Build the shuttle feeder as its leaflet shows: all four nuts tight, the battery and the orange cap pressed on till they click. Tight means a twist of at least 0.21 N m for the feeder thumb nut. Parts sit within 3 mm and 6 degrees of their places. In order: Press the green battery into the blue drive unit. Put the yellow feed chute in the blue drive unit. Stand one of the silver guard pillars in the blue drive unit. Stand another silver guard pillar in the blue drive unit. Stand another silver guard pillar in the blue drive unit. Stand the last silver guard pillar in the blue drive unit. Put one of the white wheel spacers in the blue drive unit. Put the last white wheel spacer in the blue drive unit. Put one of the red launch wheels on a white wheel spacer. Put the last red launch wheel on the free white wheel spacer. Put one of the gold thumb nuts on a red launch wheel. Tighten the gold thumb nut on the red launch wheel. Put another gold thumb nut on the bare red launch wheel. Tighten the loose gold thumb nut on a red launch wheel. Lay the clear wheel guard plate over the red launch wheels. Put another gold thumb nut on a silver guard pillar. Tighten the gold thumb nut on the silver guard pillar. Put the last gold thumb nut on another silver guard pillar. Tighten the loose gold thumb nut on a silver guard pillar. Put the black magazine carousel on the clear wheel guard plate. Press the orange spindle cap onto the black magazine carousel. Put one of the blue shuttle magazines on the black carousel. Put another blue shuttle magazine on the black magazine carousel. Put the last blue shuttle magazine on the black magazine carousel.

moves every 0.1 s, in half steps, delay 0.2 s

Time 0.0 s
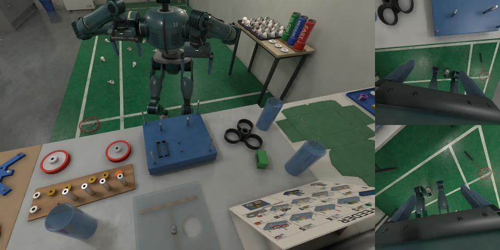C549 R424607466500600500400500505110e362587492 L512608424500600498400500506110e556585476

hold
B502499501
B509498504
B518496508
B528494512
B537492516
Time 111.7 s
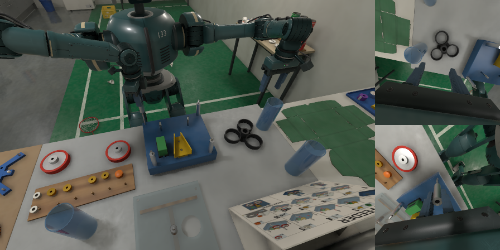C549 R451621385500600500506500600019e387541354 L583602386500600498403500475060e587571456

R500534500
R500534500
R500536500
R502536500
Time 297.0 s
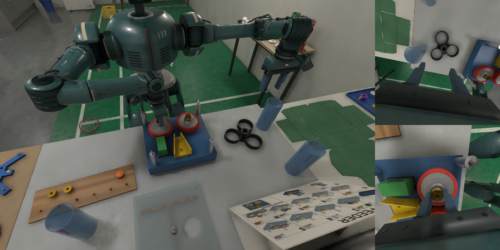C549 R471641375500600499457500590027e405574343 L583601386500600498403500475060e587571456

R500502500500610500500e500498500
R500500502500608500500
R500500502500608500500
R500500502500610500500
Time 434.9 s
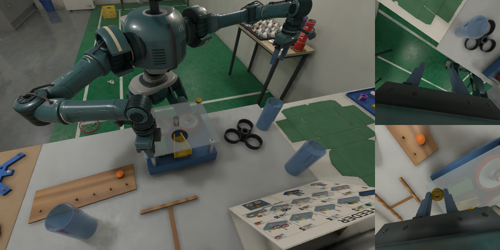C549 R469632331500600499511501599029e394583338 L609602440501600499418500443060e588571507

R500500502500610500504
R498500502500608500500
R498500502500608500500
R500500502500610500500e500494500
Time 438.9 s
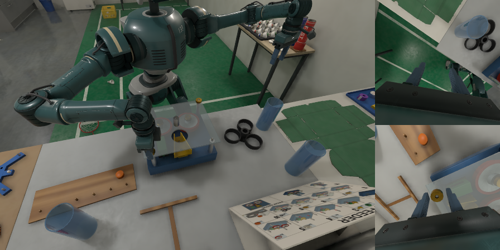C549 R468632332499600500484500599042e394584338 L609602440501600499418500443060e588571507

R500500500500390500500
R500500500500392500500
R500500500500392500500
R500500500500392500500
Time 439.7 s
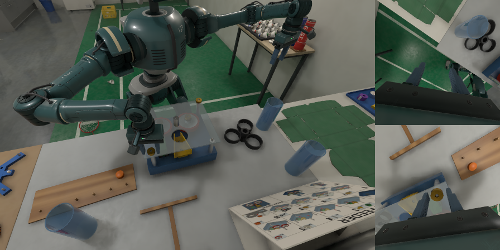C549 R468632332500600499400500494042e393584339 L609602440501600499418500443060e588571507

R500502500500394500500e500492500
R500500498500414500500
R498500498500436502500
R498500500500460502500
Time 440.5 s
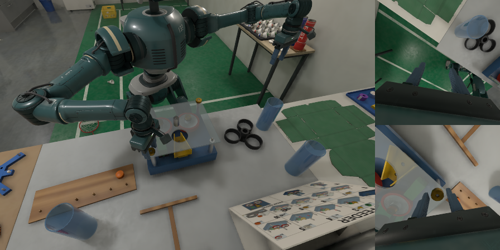C549 R468632332500600500469500405042e393583339 L609602440501600499418500443060e588571507

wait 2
R500500500500500500460
R500500500500500500460
R500500500500500500460
hold
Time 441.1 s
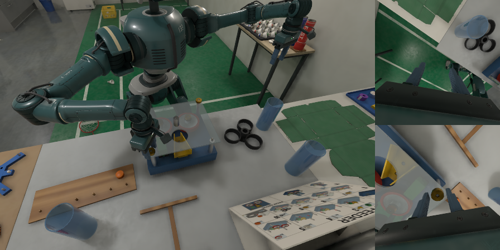C549 R468632332501600500471500404041e393583339 L609602440501600499418500443060e588571507

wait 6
R502500502
hold
hold
R502500502500524500500
R502500502500550500500
R502500502500574500500
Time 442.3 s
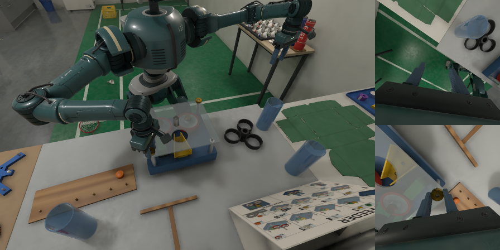C549 R468632332501600500471500404028e393583339 L609602440501600499418500443060e588571507

R500502502500590500500
R502500500500598500500
R502500500500598500500
R502502500500598500500
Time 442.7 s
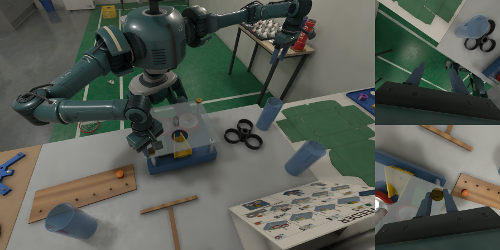C549 R468632332501600500430500429028e393583339 L609602440501600499418500443060e588571507

R502502500500598500500e498494500
R500500500500598500500
R500500500500600500500
R498500500500600500500
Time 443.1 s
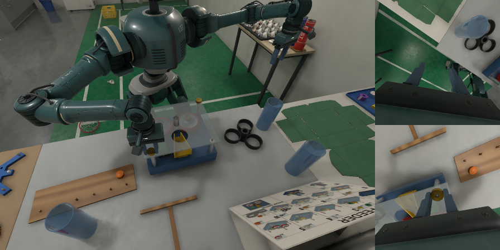C549 R469632332500600500400500492028e394584339 L609601440501600499418500443060e588570507

R498500500500598500500
R498500500500598500500
R498500500500600500500
R498500500500600500500
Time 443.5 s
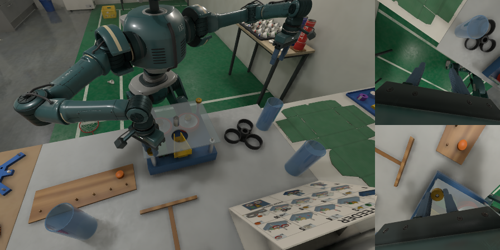C549 R469632332500600500419500559028e394584338 L609602440501600499418500443060e588570508

R496498500500598500500
R496498502500598500500e498494500
R496498502500600502500e496494500
R498500504500600500500e500498500
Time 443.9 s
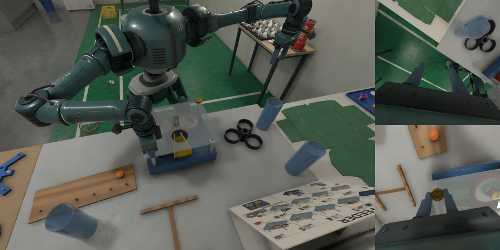C549 R469632331500600500469500595028e394584339 L609602440501600499418500443060e588570507

R498500504500598500500e500498500
R498500504500598500500
R498500504502600500500
R500500504502602500500
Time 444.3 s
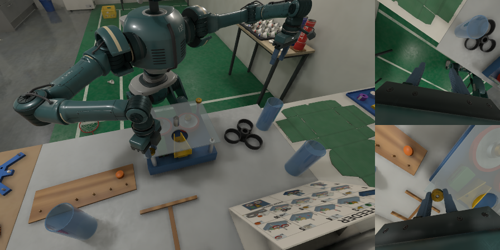C549 R468632331500600500547501588027e394584338 L609602440501600499418500443060e588571507

R500500502500604500500
R502500500500604500500
R500500500500602500500
R500500502500600500500
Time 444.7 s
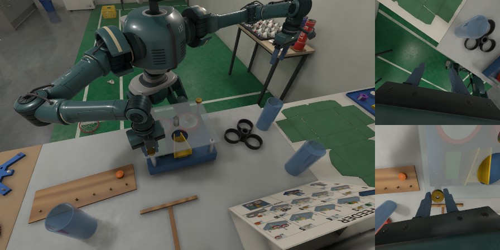C549 R468632332500600500593500537029e394584339 L609601440501600499418500443060e588571507

R500500500500600500500e500496500
R500500500502602500500e500494500
R498500500502600500500
R498502500500586500500
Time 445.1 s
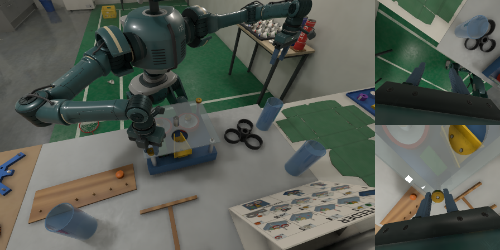C549 R469632332500600500594500467030e394584338 L609602440501600499418500443060e588570507

R498502500500566500500
R496502500500546500500
R496502502500530502500
R496502502500516502500
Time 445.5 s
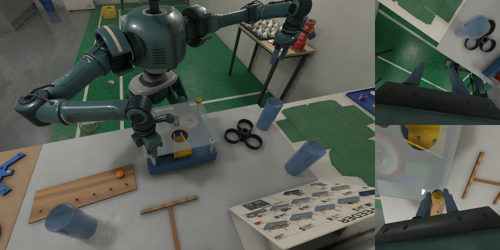C549 R469632332501600500559500419029e394584339 L609602440501600499418500443060e588570507

hold
hold
R496500502502514500500
R496500502502526500500
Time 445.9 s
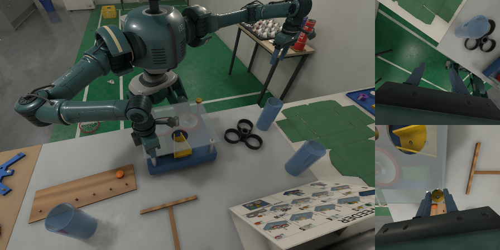C549 R469632332501600500548500412029e394584339 L609602440501600499418500443060e588570507

R498500502502532500500
R498500504500528502500
R498500504500518502500
hold
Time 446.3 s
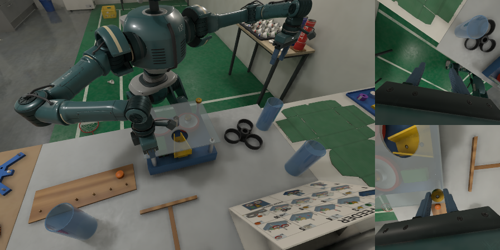C549 R469632332501600500535500406029e394585339 L609602440501600499418500443060e588570507

hold
R498500504502500500518
hold
hold
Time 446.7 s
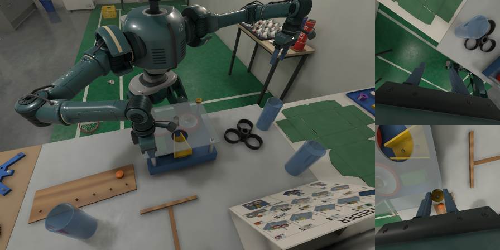C549 R469632332501600500527500404028e394585339 L609602440501600499418500443060e588570507

hold
R500498500
R498488500
R498476502
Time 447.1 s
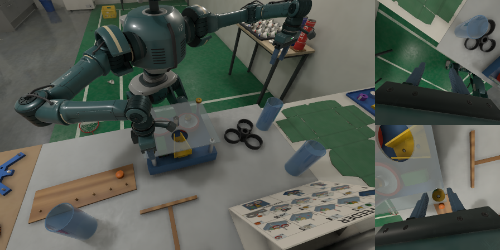C549 R468632332501600501527500404046e394585339 L609602440501600499418500443060e588570507

R498462500500496500500
R496456498500492500500
R480464495500482500500
R458480490500470500500
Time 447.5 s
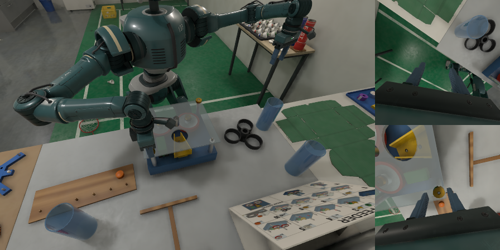C549 R468629333501600501527501404046e394583339 L609602440501600499418500443060e588570507

R440494488500464500500
R430500489500462500500
R432502489500462500500
R438502488500464500500
